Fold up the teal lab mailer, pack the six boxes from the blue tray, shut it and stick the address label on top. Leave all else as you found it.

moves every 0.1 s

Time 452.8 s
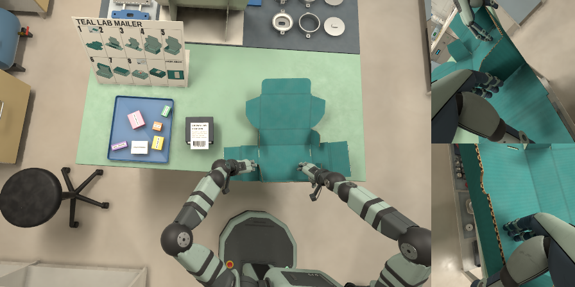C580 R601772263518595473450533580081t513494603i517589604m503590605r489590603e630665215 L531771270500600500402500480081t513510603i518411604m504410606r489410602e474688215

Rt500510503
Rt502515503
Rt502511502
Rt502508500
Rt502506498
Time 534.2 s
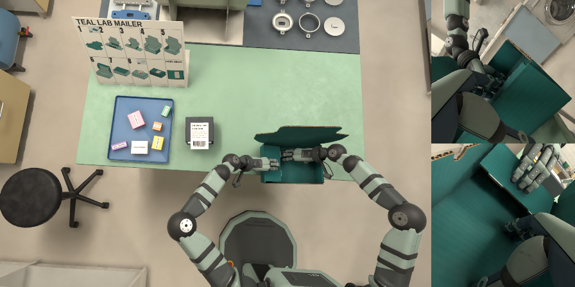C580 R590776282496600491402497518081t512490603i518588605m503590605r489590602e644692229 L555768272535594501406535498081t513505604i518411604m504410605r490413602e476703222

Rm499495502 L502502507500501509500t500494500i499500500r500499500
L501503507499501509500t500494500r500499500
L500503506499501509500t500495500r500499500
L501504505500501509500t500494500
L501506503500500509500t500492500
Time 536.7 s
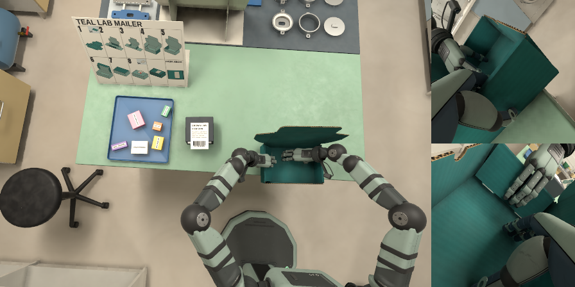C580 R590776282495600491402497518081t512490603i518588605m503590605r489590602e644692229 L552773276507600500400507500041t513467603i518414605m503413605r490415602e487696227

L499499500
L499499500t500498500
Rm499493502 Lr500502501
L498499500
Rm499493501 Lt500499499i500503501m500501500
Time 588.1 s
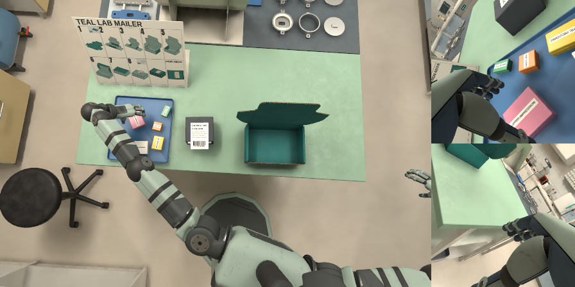C580 R698746254490599514445483582081t512490603i518588605m503590606r489590602e661692185 L413763325500600500409500459081t513508604i518414605m503413605r489413602e439710266

L501516500500499500500
L501531500500498500500
L500530499
L500518499
L500507499
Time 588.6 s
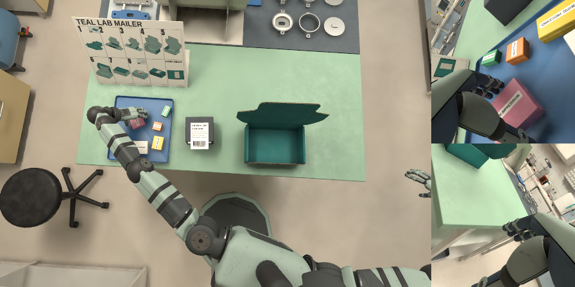C580 R698746254490599514445483582081t512490603i518588605m503590606r489590602e661692185 L413774325500600500409500458081t513508604i518414605m503413605r489413602e438715264

hold
hold
hold
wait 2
Lt500496500i500503500m500503500r500503500
Lt500494500i500505500m500504500r500504500
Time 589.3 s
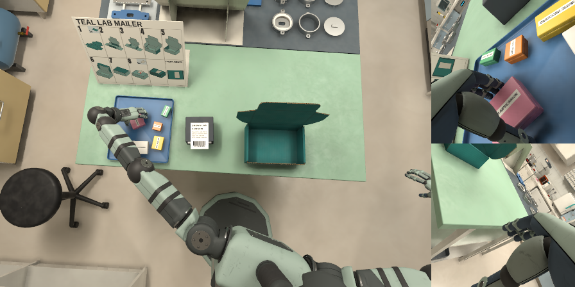C580 R698746254490599514445483582081t512490603i518588605m503590606r489590602e661692185 L413775325500600500409500458077t513505605i518416605m503415605r489414602e438715264

Li500505500m500504500r500504500
Lt500495500i500505500m500505500r500504500
Lt500494500i500505500m500505500r500504500
Lt500494500i500505500m500505500r500504500
Lt500494500i500505500m500505500r500505500
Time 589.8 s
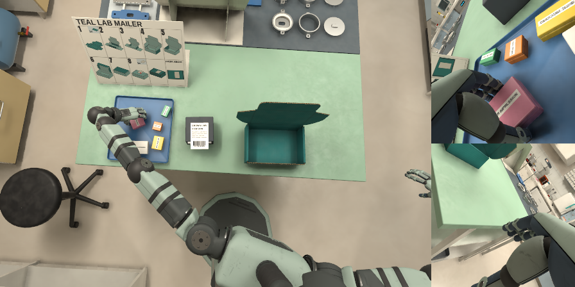C580 R698746254490599514445483582081t512490603i518588605m503590606r489590602e661692185 L413775325500600500409500458062t513497604i517424605m504422605r489420602e438715264

Lt500494500i500505500m500505500r500505500
Lt500495500i500505500m500505500r500505500
Lt499500500i501500500m500505500r500505500
Lt500501500m500502500r500505500
Lt500495500i500502500m500500499r500505500
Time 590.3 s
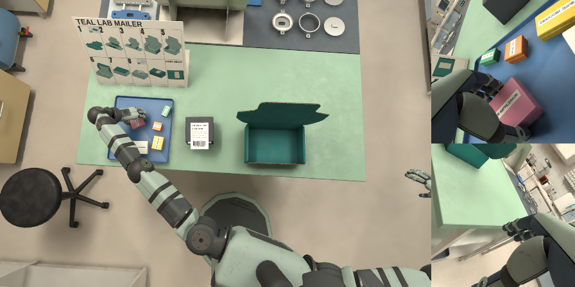C580 R698746254490599514445483582081t512490603i518588605m503590606r489590602e661692185 L413775325500600500409500458056t513495604i518427605m504427606r489428602e438715264

Lt500488500i499505500m500500499r500500499
Lt500486500i499507500m500502500r500502500
L501496499m500503500
L501491499i500507500m500504500
L501482499
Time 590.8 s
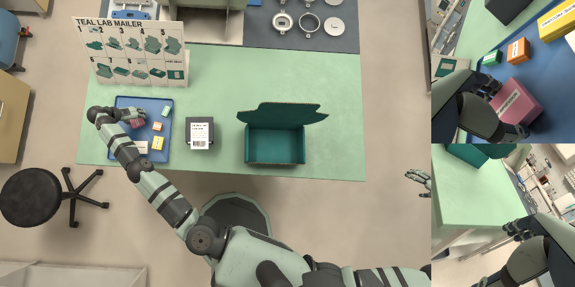C580 R698746254490599514445483582081t512490603i518588605m503590606r489590602e661692185 L413773326500600500409500458053t513493605i518428605m504427605r489427602e438714264

L501472498
L501472498t500488499i500507500e506488505
L501484498e504495505
Le502500502
L500499499
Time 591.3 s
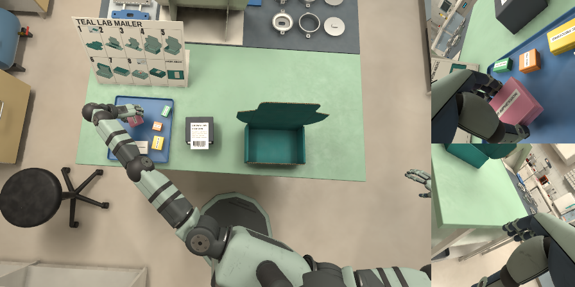C580 R698746254490599514445483582081t512490603i518588605m503590606r489590602e661692185 L413764325500600500409500458053t513493605i518428605m504427605r489428602e439710265

hold
hold
hold
L511488496
L524477493500501499500
L540470488499502497500
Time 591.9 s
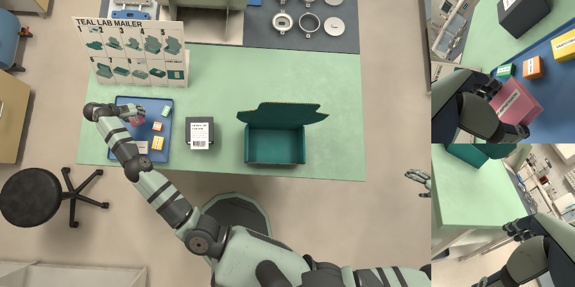C580 R698746254490599514445483582081t512490603i518588605m503590606r489590602e661692185 L415762325500600500409500458053t513493605i518428605m504427605r489428602e439703265

L551471483497503495500
L558474481495505493500e490474478
L560478481494507491500e487485477
L561483483493507489500e488496482
L562486484493507488500
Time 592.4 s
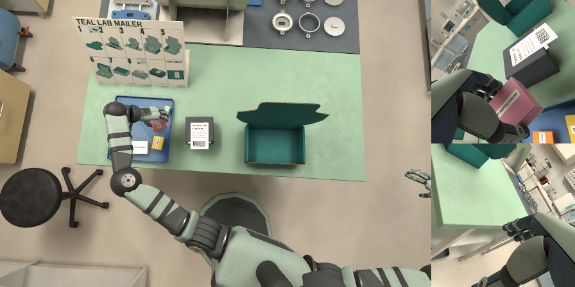C580 R698746254490599514445483582081t512490603i518588605m503590606r489590602e661692185 L446748316513599491407509466053t513493605i518428605m504427605r489428602e434692254

L562488485493508487500
L563489485493508487500
L563492485494507489500
L564494485495507490500
L564495486497508491500
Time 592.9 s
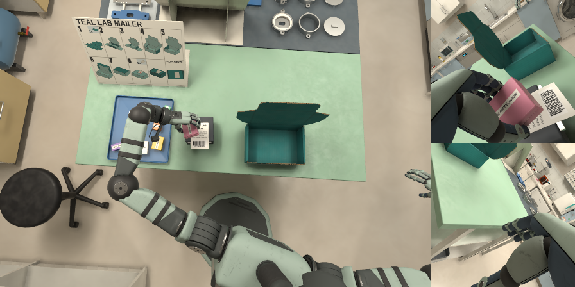C580 R698746254490599514445483582081t512490603i518588605m503590606r489590602e661692185 L479744308529593477406524476053t513493605i518428605m504427605r489428602e430699251

L564496487500509493500
L565498488502508496500
L566500488503506498500
L567502488504504500500
L567504489506503502500
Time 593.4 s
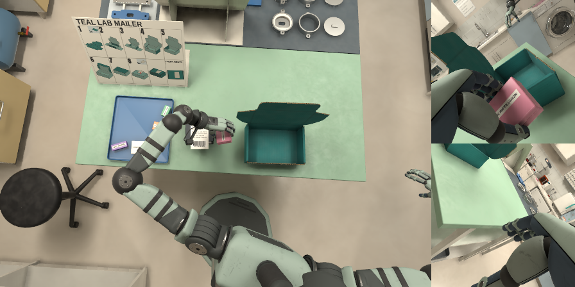C580 R698746254490599514445483582081t512490603i518588605m503590606r489590602e661692185 L513744302530592476405528490053t513493605i518428605m504427605r489428602e434697257

L567506491507502505500t499488499
L567509492508501507500
L567512493509500509500e546480532
L567515494509500509500
L566519496508500510500
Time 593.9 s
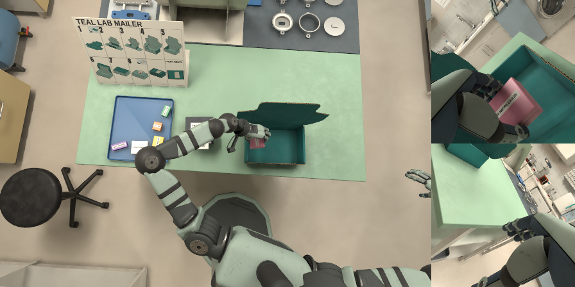C580 R698746254490599514445483582081t512490603i518588605m503590606r489590602e661692184 L547750299516598489401515495053t512493605i518428605m504427605r489428602e455687272

L564523499507500509500
L560529503506501508500
L554534506505502506500
L542535507504503504500
L528532508502503502500
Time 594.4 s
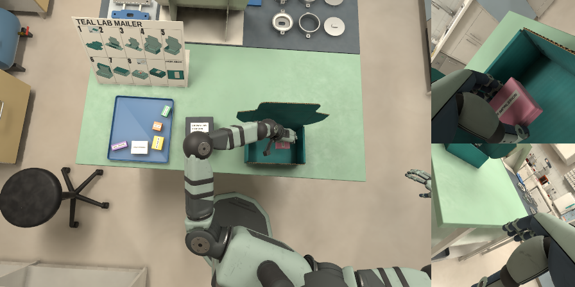C580 R699747254490599514445483582081t512490603i518588605m503590606r489590602e661692184 L575765301501600499400501499053t512493605i518428605m504427605r489428602e489686282

L515527507501503501500
L507522505501502500500e515519506
L503512503
hold
L500499499
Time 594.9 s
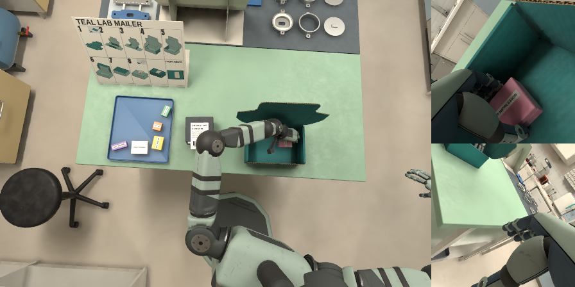C580 R698746254490599514445483582081t512490603i518588605m503590606r489590602e661692184 L580775304500600500400500502053t512493605i518428605m504427605r489428602e497693284

hold
hold
hold
L497499500
hold
hold
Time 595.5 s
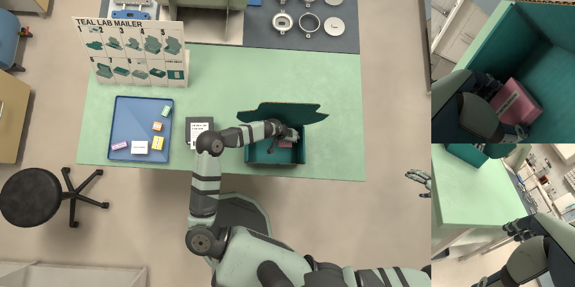C580 R698747254490599514445483582081t512490603i518588605m503590606r489590602e661692184 L579775304500600500400500502053t512493605i518428605m504427605r489428602e496693284

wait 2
Lt500491500i500505500m500502500r500502500
Lt500497500i500502500m500501500r500501500
L498500499t500501500i500499500m500499500r500499500
hold
Li500499500m500499500r500499500
Lt500501500i500499500m500498500r500498500
Lt500503500i500497500m500497500r500497500
Lt500507500i500494500m500494500r500494500
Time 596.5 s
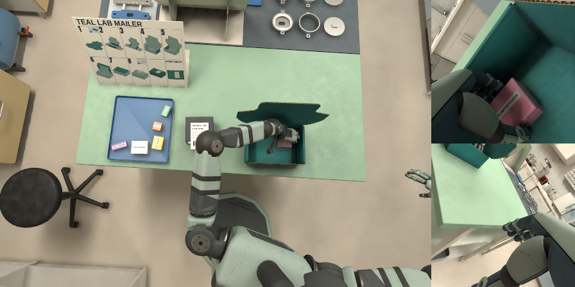C580 R698746254490599514445483582081t512490603i518588605m503590606r489590602e661692184 L579775304500600500400500502058t512496605i518425605m503425605r489425602e496693284

hold
hold
Lt500501500
hold
L498497499
L495484499
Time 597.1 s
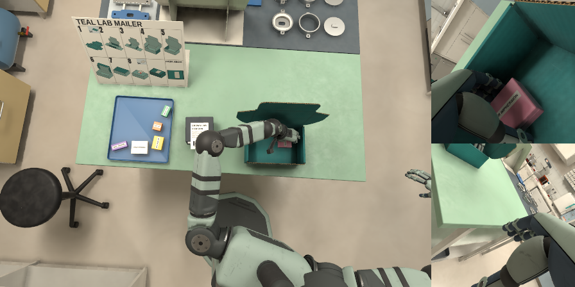C580 R698747254490599514445483582081t512490603i518588605m503590606r489590602e661692184 L579775304500600500400500502069t512502605i518420605m503420605r489420602e496693284

L489470499500500499500
L475460497500501498500
L459458493500501497500
L447463491500501495500
L441471490500500494500e436494481
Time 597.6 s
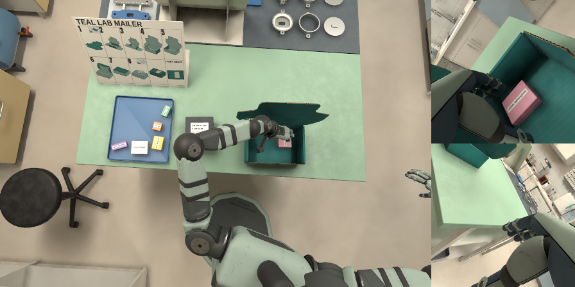C580 R698747254490599514445483582081t512490603i518588605m503590606r489590602e661692184 L567758302503600500400503503069t512502605i518420605m503420605r489420602e477682278

L439479490500495494500e432504476
L437483490499488494500
L436487490497481494500
L435490490496477493500
L434493491496476494500
